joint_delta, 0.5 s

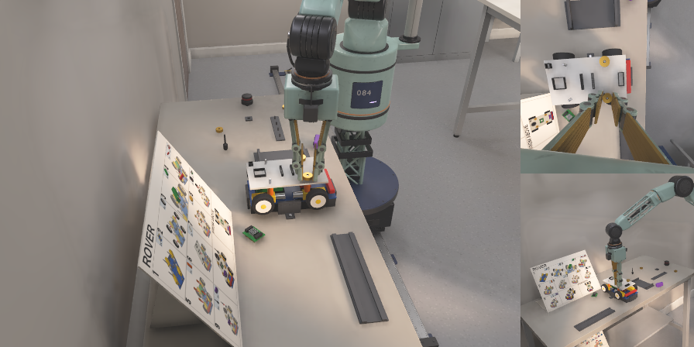R joints 24 50 71 0 59 167, 900 -385 122, 0 0 -100, 18 98 0, 23. Torso joints 104. Base. Camera 1847 -574 798, -81 6 -58, 9 100 -3

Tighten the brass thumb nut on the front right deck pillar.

R500499501500500461515 B500500500
